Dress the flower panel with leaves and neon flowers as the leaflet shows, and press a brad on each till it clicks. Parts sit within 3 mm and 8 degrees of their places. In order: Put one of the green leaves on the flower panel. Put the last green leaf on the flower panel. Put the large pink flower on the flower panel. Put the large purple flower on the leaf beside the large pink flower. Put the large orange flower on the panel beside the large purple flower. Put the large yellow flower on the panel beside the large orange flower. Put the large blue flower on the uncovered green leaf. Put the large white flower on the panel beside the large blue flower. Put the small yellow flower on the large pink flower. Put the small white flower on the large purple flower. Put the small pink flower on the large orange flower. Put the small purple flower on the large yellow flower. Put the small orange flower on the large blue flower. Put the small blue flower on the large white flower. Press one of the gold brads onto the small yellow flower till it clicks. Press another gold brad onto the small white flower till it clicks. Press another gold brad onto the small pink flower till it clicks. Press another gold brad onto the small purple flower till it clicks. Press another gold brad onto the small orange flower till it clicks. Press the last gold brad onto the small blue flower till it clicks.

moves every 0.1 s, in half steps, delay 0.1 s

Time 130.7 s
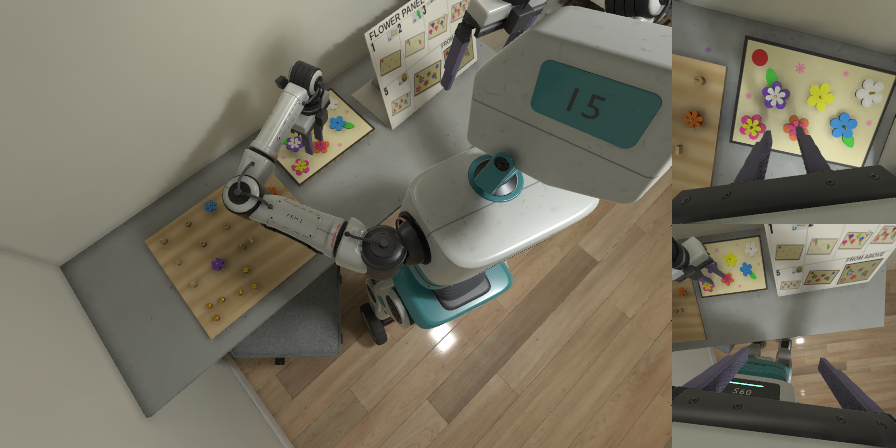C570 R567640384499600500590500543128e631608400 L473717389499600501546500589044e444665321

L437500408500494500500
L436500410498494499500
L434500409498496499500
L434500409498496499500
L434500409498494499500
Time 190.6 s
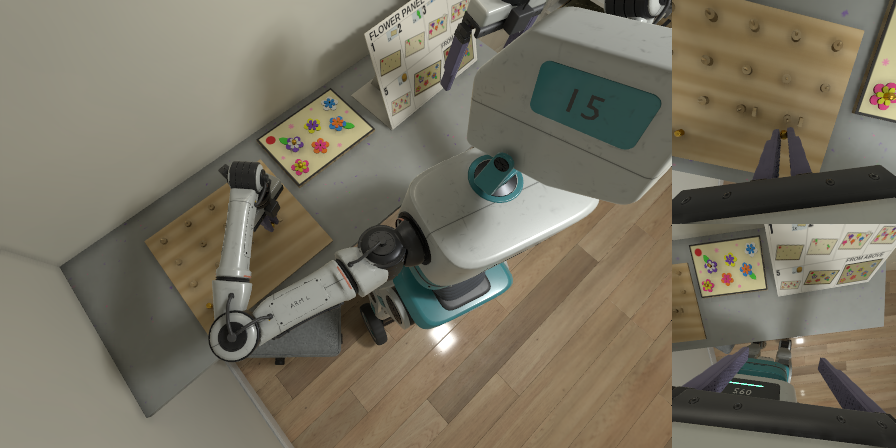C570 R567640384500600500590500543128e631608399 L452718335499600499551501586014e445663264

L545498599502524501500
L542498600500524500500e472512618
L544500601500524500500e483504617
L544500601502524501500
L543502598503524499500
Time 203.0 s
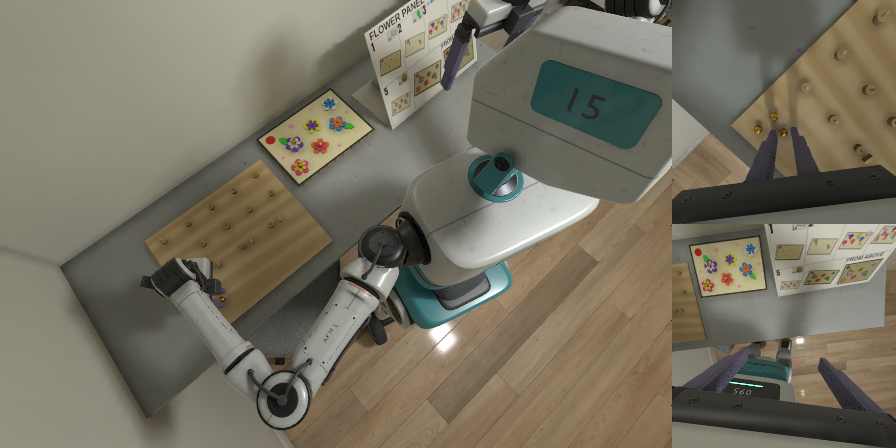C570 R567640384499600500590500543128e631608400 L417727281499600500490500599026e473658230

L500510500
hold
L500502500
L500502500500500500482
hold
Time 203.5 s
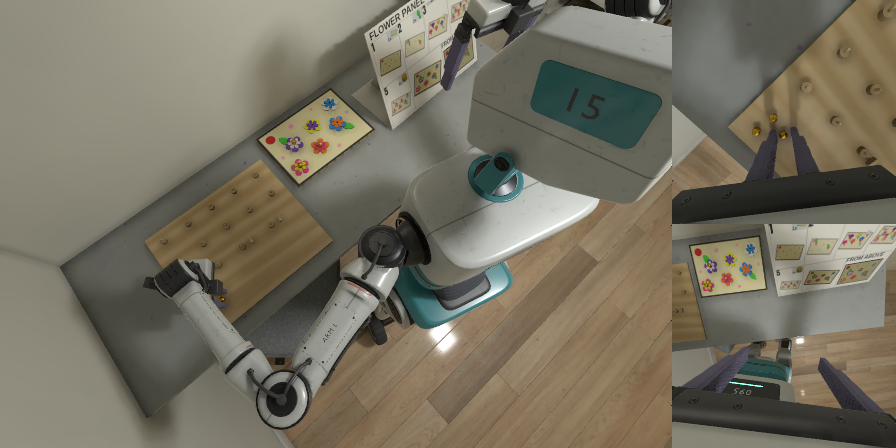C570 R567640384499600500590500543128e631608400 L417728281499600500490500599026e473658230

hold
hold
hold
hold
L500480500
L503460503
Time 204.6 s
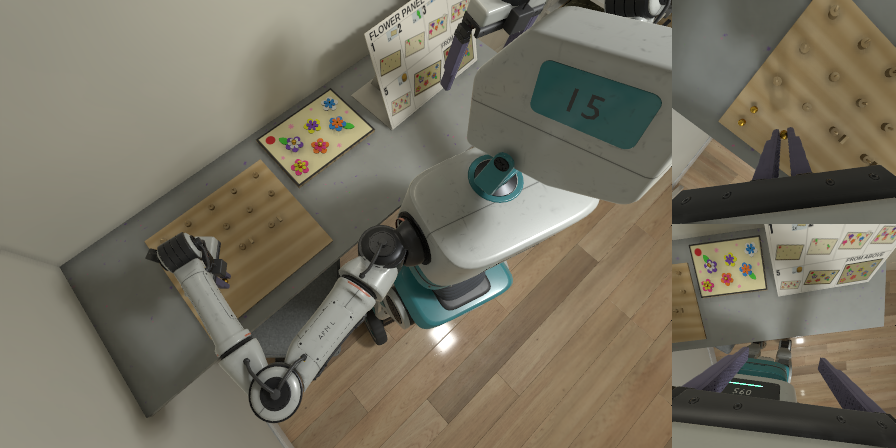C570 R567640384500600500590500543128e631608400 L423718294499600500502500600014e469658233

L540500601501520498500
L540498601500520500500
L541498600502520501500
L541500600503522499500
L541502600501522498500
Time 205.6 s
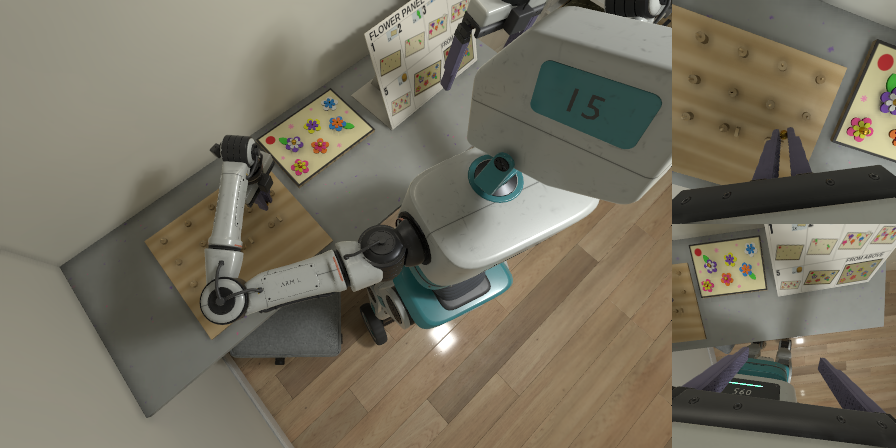C570 R567640384499600500590500543128e631608399 L446718351500600499542501591014e440665278

L541500600502520501500e486504605
L540498597502522501500e494504602
L541500598502522501500
L541502600502520501500
L541502600502520501500
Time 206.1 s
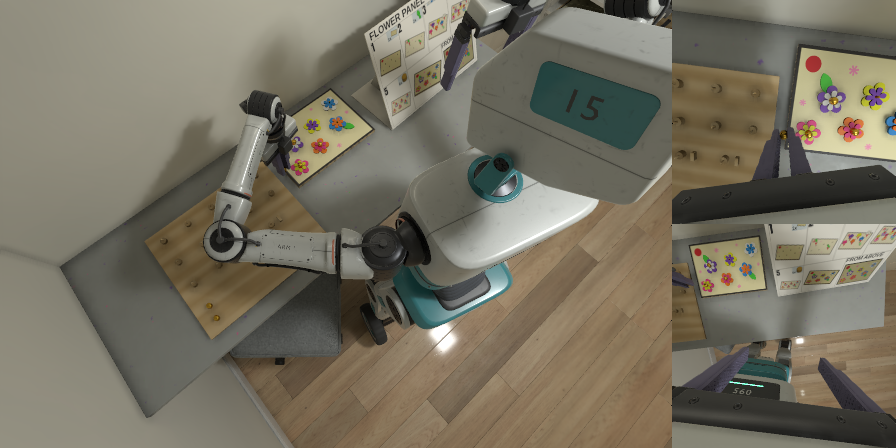C570 R567640384500600500590500543128e631608399 L457718378499600499559501581014e440667307

L541500600503520499500
L541500600503520499500
L542500600502522501500
L541500600502522501500
L536504591504520502500
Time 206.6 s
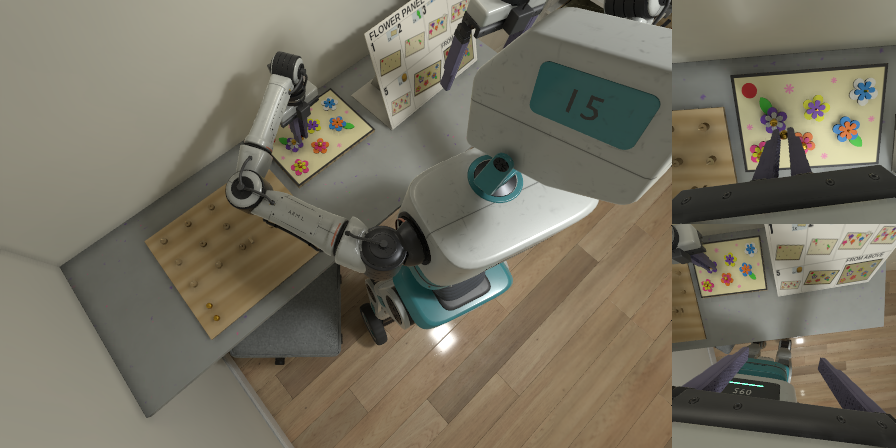C570 R567640384500600500590500543128e631608399 L468718402500600499572501569014e447666329

L531508576504518502500
L519514553502514501500
L510516532502510501500
L505514515
L501510503
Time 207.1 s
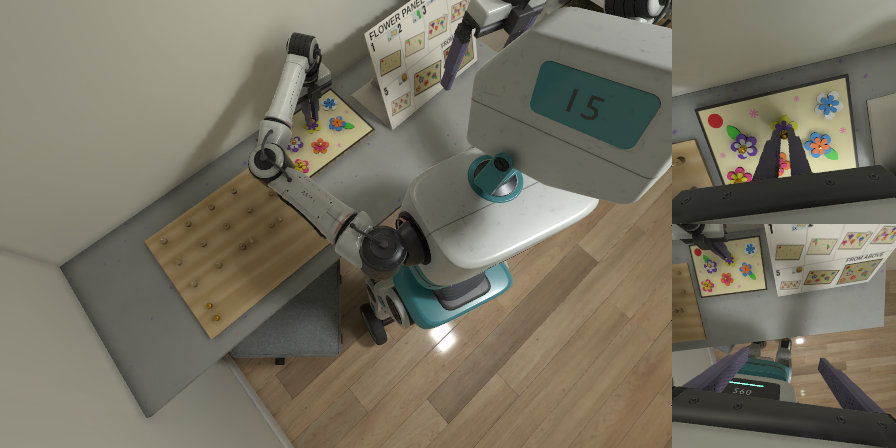C570 R567640384500600500590500543128e631608399 L474721417499600500581501559014e458666345

L498506499
L498502499
hold
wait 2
L501502498
L499506497
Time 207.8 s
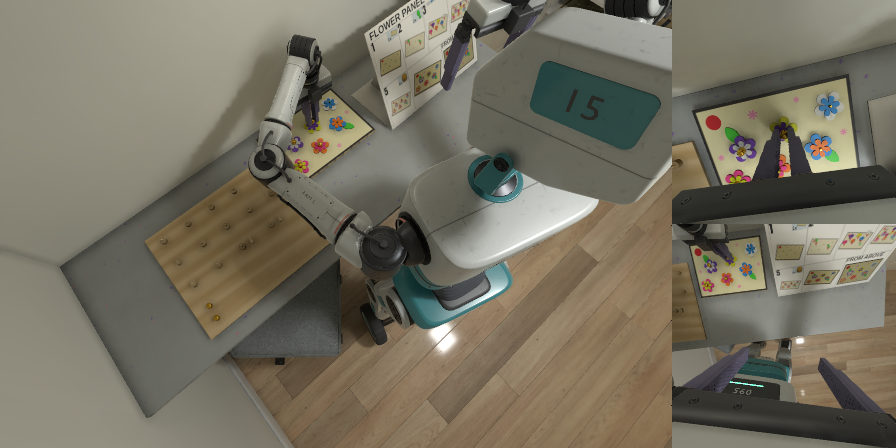C570 R567640384499600500590500543128e631608399 L474722417499600501581500559014e458667345

L498508499
L500508500
L500506500
L500506500
L500508500
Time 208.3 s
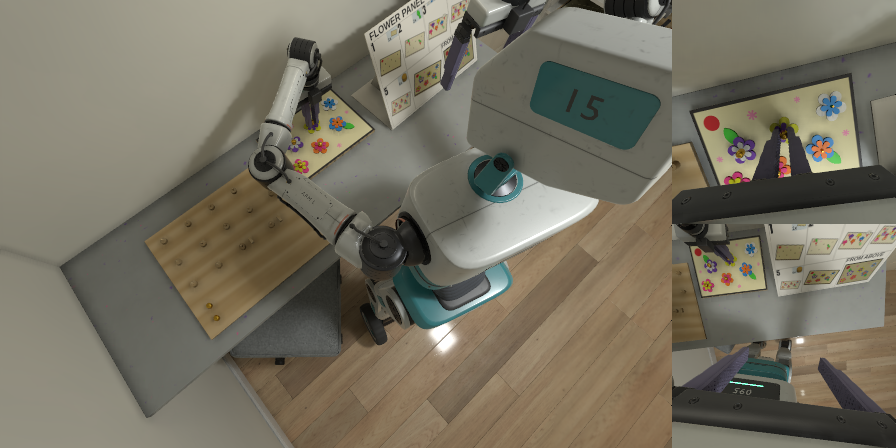C570 R567640384499600500590500543128e631608399 L474724417499600501581500559014e457667345

hold
L500504500
hold
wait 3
L501504498
L501508498
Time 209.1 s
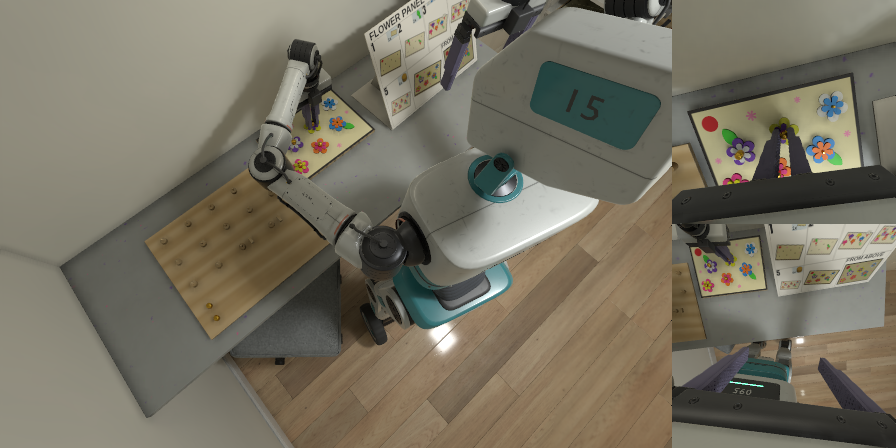C570 R567640384499600500590500543128e631608399 L474725417499600501581500559014e457668345

L501514498
L500516500
L500516500
L500514500498502499500
L500508500
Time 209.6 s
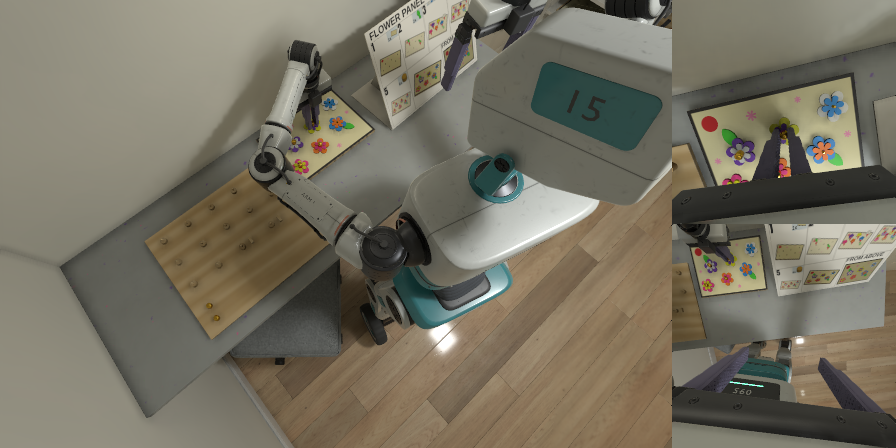C570 R567640384499600500590500543128e631608399 L474725417499600501581500559014e457668345

L500502500
L500500500
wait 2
L500500500500500500509
L500498500
hold
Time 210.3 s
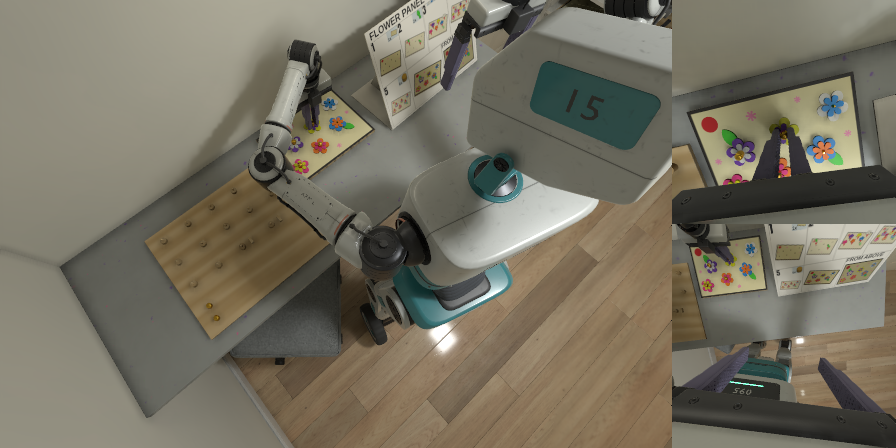C570 R567640384499600500590500543128e631608399 L474725417499600501581500558014e457668345

hold
L500498500500500500509
L500498500500500500509
L500498500500500500509
hold
L500498500500500500509
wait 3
L500496500
hold
L500494500500500500509
L500494500
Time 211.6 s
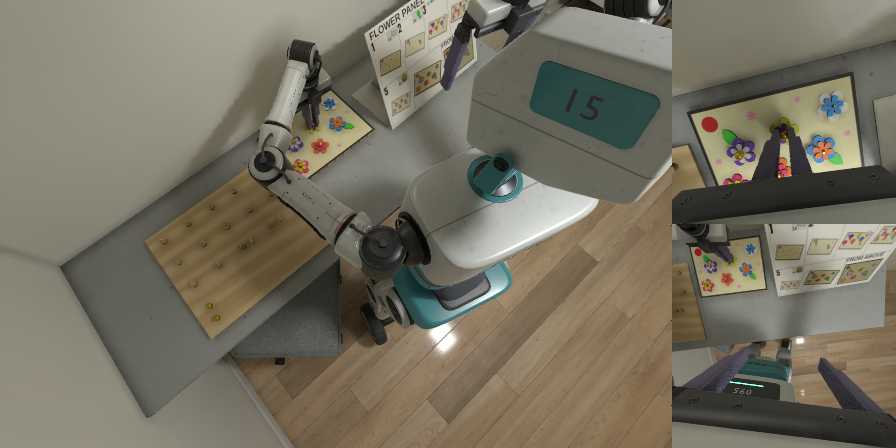C570 R567640384499600500590500543128e631608399 L474725417500600500581500558015e457668345

L500494500
hold
hold
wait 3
L500498500500500500514
L500498500500500500511
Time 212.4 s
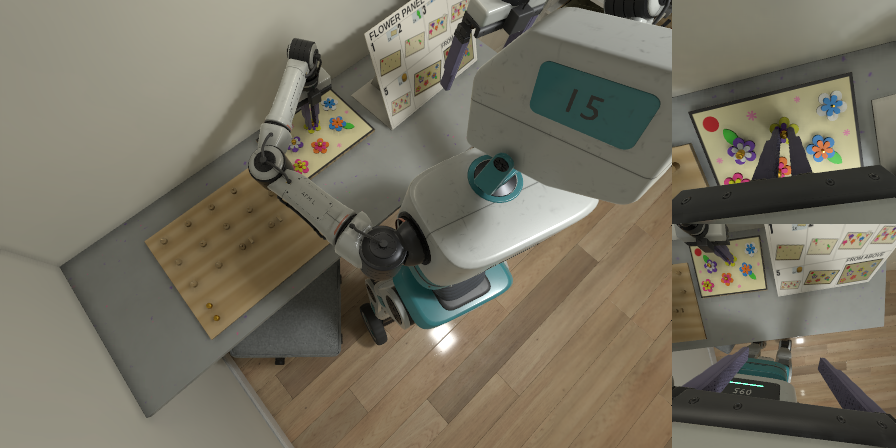C570 R567640384499600500590500543128e631608399 L474724417500600500581500558015e457668345

hold
hold
hold
hold
hold
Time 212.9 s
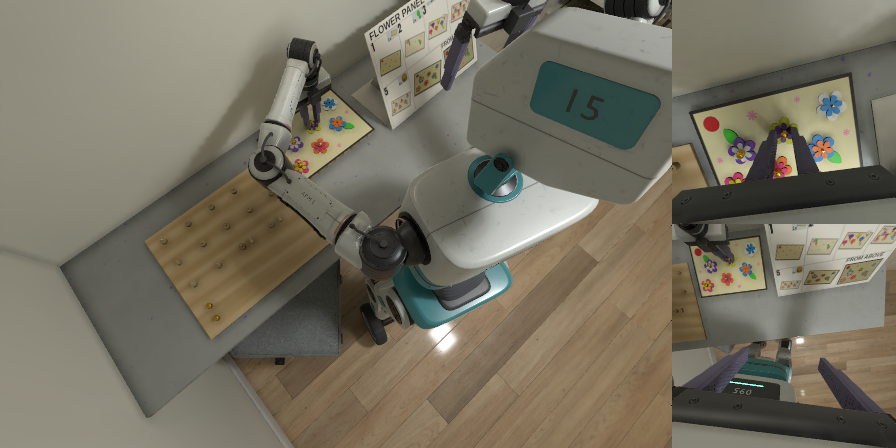C570 R567640384499600500590500543128e631608399 L474724417499600500581500558026e457667345

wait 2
L500482500
L500466496500498500500
L488464471500492500500
L474474443500484500500
L463484424500480500500
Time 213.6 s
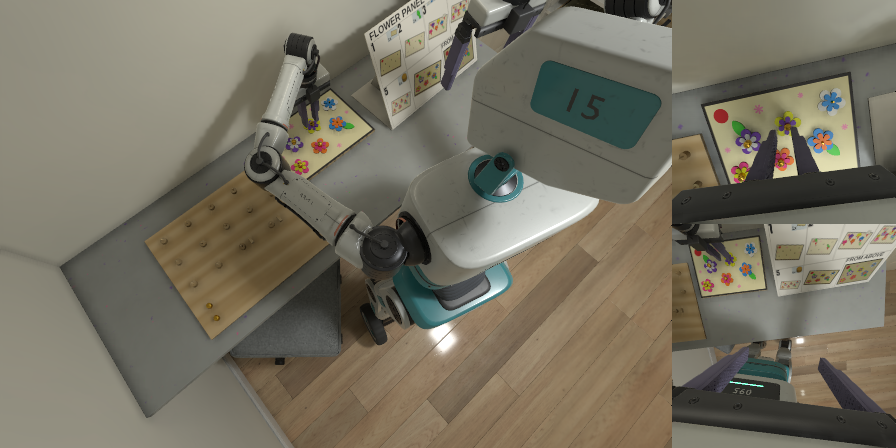C570 R567640384499600500590500543128e631608399 L471717411499600501577500563026e453665340

L458496409500480500500
L457500406498482499500
L457500406498482499500
L458500404498480499500
L458500404498480499500
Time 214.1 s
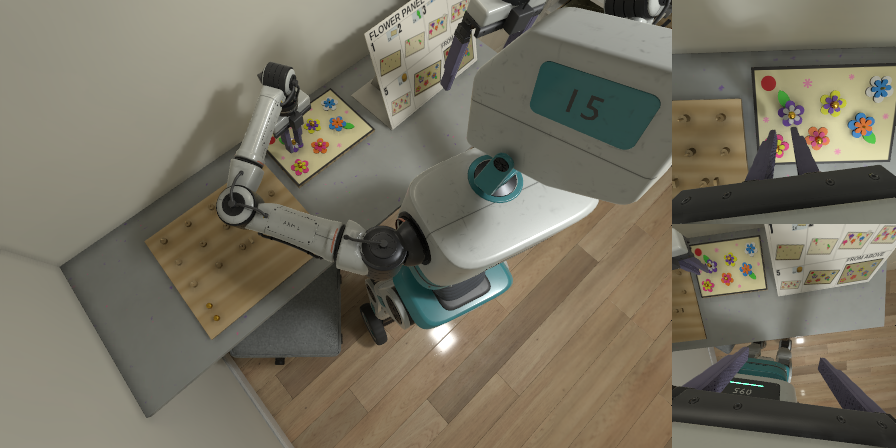C570 R567640384499600500590500543128e631608399 L460716386499600501565500576026e442667315

L458500404498482499500
L456502403498482499500
L455502405498480499500
L455500405498480499500
L456500403498482499500
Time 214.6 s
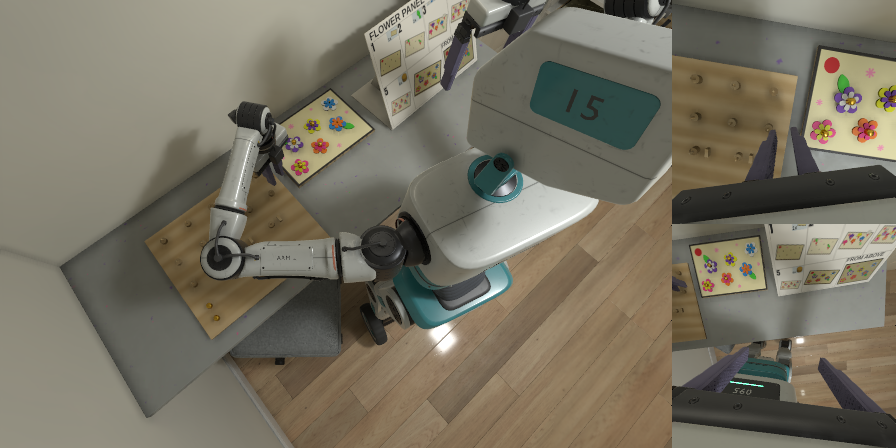C570 R567640384499600500590500543128e631608399 L449716363499600501551500586026e439666293

L458500404498482499500
L458500404498480499500
L458500404498480499500
L458498404498482499500
L458498404500482500500
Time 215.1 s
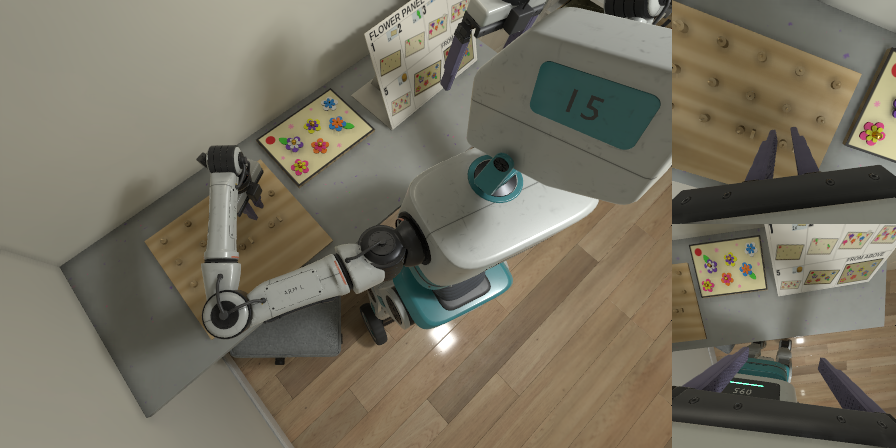C570 R567640384499600500590500543128e631608399 L436716334499600500533500594026e446662260

L457500406500480500500
L457500406498480499500e543494434
L457500406497480501500
L455500405499480502500
L456500403500482500500
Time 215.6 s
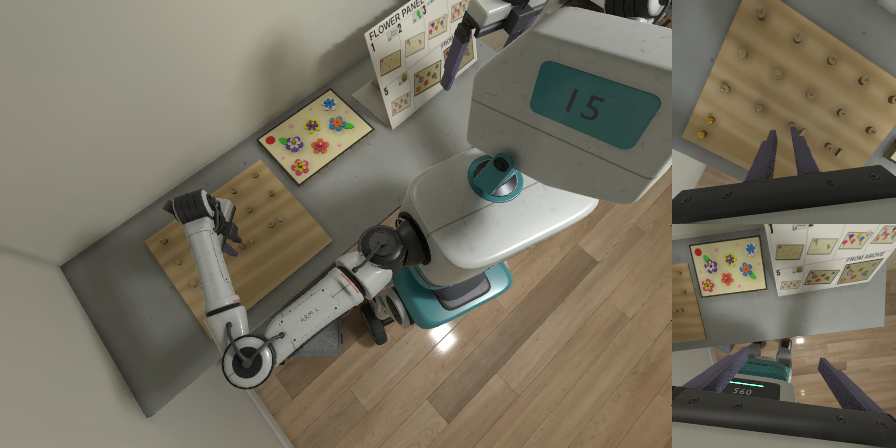C570 R567640384499600500590500543128e631608399 L425716311499600500517500599026e456660245

L456500403498482499500
L455502405497480501500e532500470
L456504408497480501500
L463512417500482500500
L470524431499482502500
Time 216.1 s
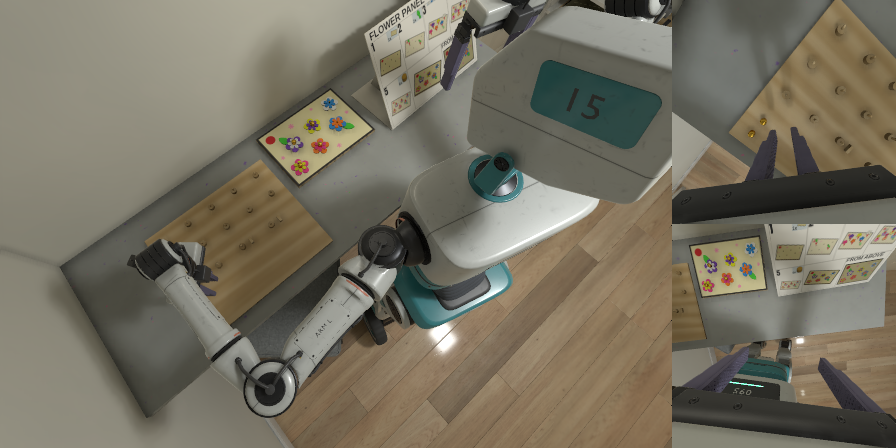C570 R567640384499600500590500543128e631608400 L412717283500600500498500600026e468658234

L480528459499486502500
L491526481497490501500
L497516492
hold
hold
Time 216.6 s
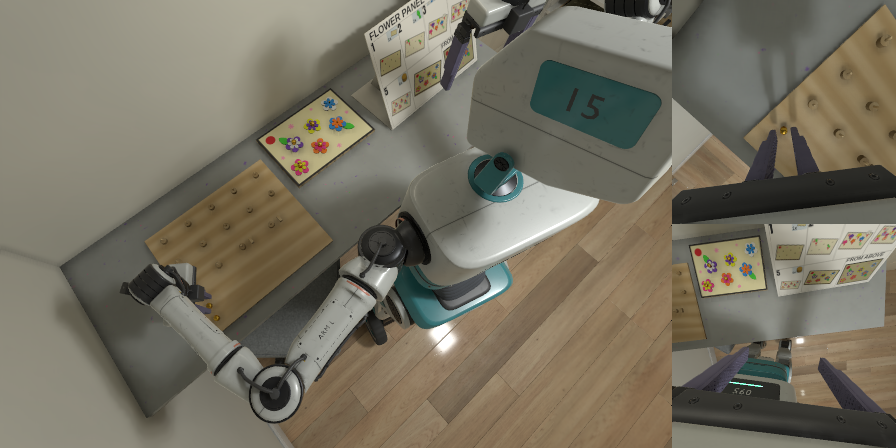C570 R567640384499600500590500543128e631608400 L410723277499600499490501599026e470658232

hold
hold
L500514500
L500526500
L500524500
L500518500e497510501
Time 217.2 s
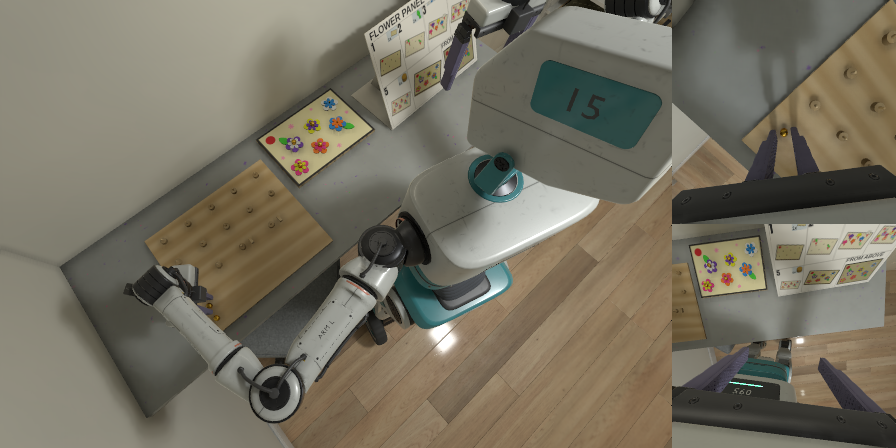C570 R567640384499600500590500543128e631608400 L410726277499600499490501599026e470658232

L500510500
L500504500
L500502500
hold
L500500500500500500481
hold
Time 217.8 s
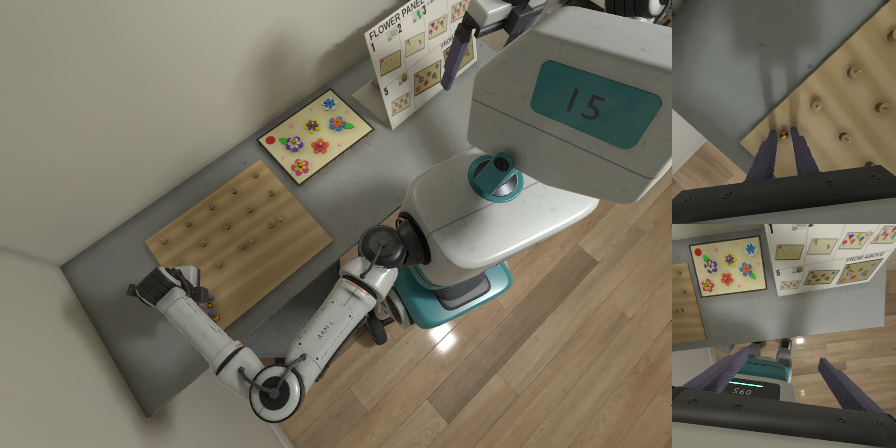C570 R567640384499600500590500543128e631608400 L410728277499600499490501599026e470659232

hold
hold
hold
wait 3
L500480500
L501462503500502500500
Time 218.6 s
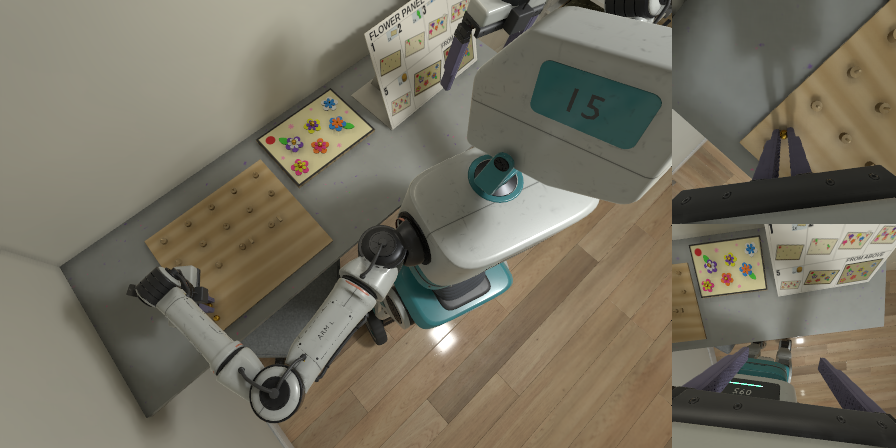C570 R567640384499600500590500543128e631608400 L410728277499600499490501599014e470659232

L512452518500510500500
L523452538501518498500
L536466563501524498500
L548484583500524500500e477504519
L553494592500524500500e474506521
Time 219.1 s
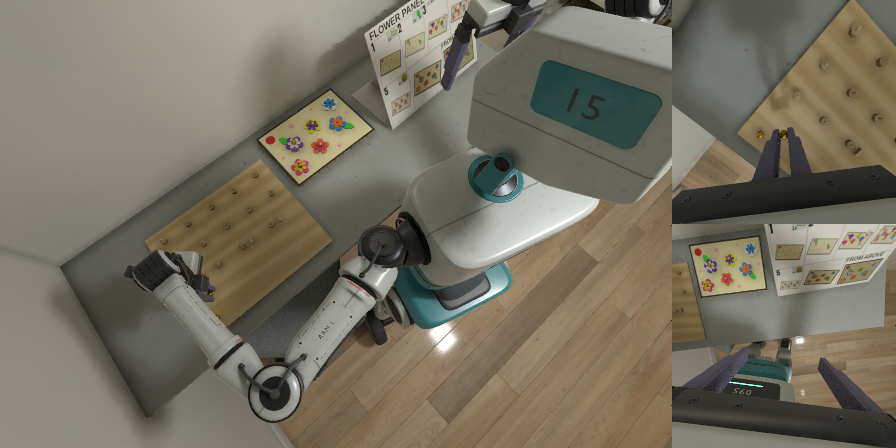C570 R567640384500600500590500543128e631608400 L414717285499600500502500600014e468658233

L553498592501524498500e466508529
L555500590501524498500
L555500590501524498500
L555500590501524498500
L553498592503524499500
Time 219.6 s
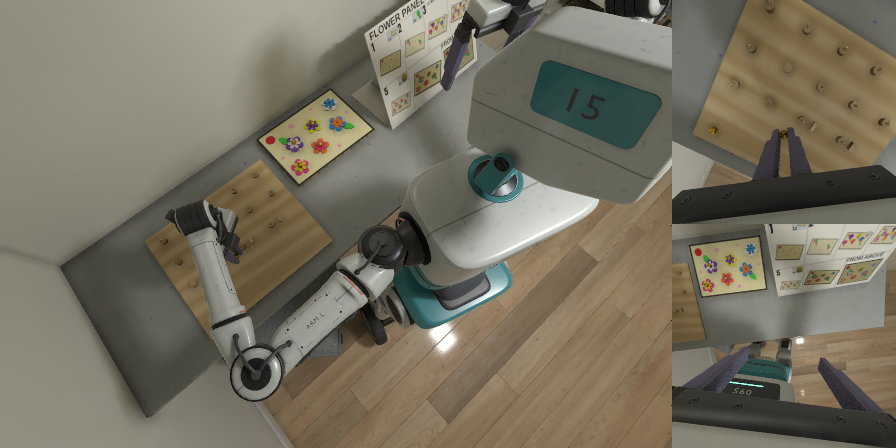C570 R567640384499600500590500543128e631608400 L431716312499600499526501596014e457659245

L553500590503524499500
L552500589501524498500
L552500589500524500500
L551500591502524501500
L553500592502524501500
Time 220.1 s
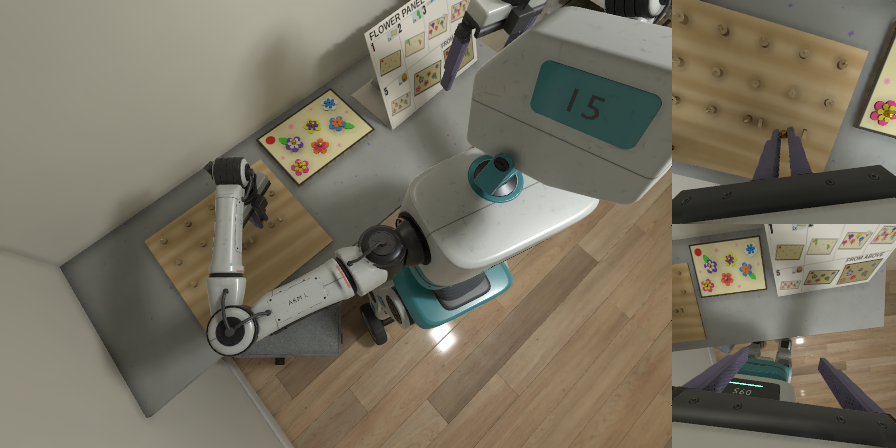C570 R567640384500600500590500543128e631608399 L444716334499600499546501589014e446662260

L553500590501524498500
L553500590501524498500e474508602
L553500590500524500500
L552498589502522501500
L552500589503522499500
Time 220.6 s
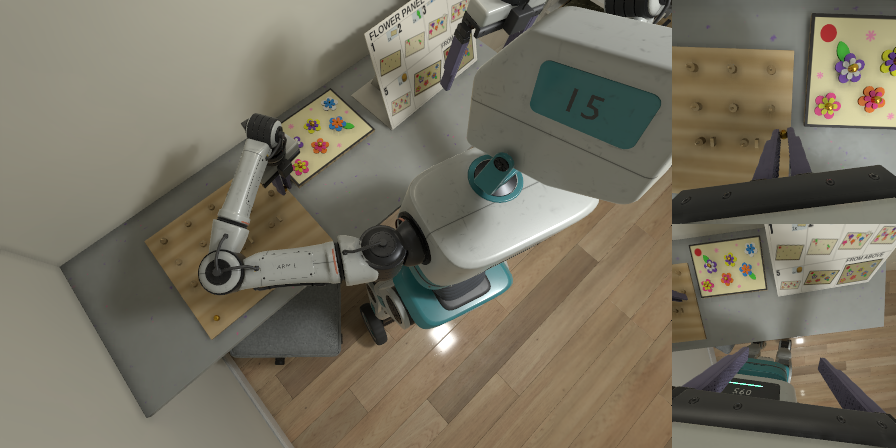C570 R567640384500600500590500543128e631608399 L458716359499600499565501576014e439665288

L552500589503524499500
L552500589502524501500
L552500589502524501500
L553502592502524501500
L553502592502524501500
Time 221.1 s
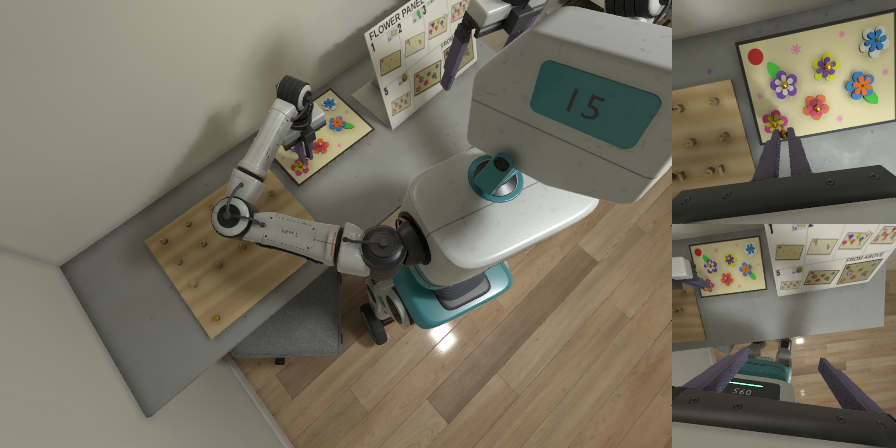C570 R567640384500600500590500543128e631608399 L473716383499600500580501560014e442667317

L553500590503524499500
L552500589503524499500
L550502586502524501500
L547504578502524501500
L540508569502522501500
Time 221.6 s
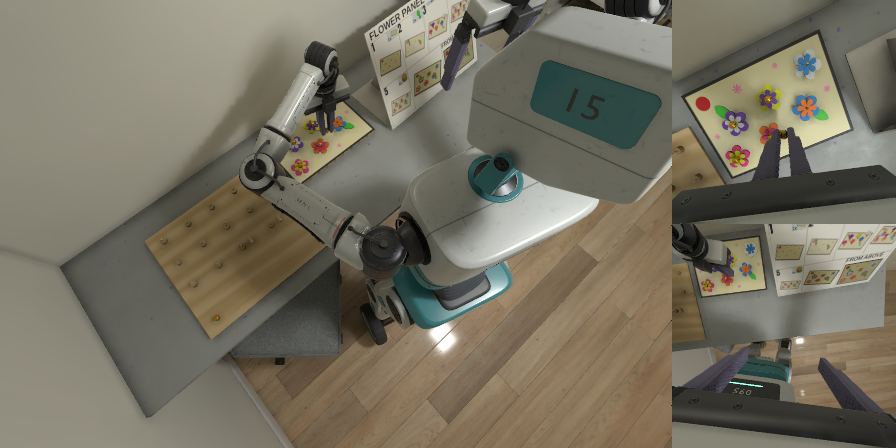C570 R567640384500600500590500543128e631608399 L487716407500600500591500540014e455666342

L526512548503518499500
L514516528503512499500
L503514512
L501510503
L500506500
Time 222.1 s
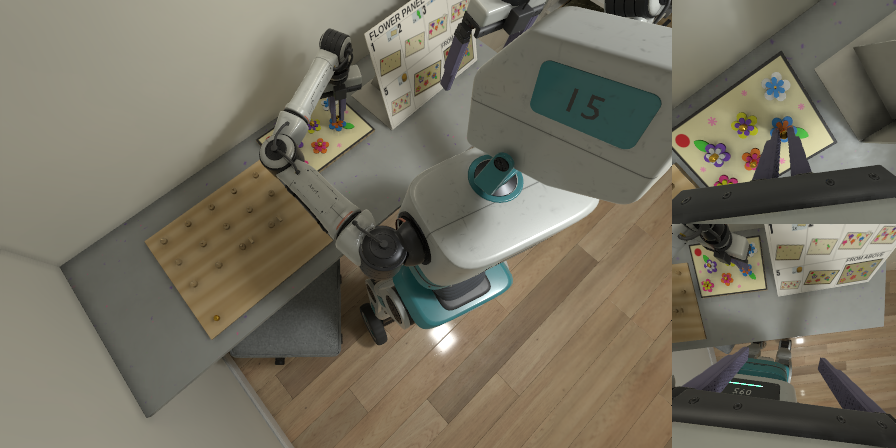C570 R567640384500600500590500543128e631608399 L494720418500600500596500527014e463666351

hold
hold
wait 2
L498502499
L498504499
L500506500
